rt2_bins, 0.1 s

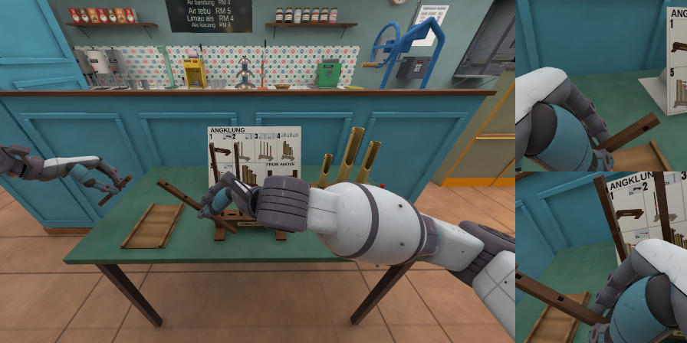R 594 141 185, -1 77 -64, 100 1 -1, 9, tips 21 43 153, 30 71 155, 5 72 154. L 720 478 158, 0 -59 -81, -100 -1 0, 5, tips 21 -45 153, 30 -70 154, 5 -71 154. Base. Head 0 33. Camera 265 0 517, 84 0 -55, 0 -100 0

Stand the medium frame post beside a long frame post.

0 129 113 131 142 129 128 255 128 128 128 128 128 128 128 128 128 125 117 129 124 128 128 255 128 128 128 128 128 128 128 128 128 128 128 128 128 128
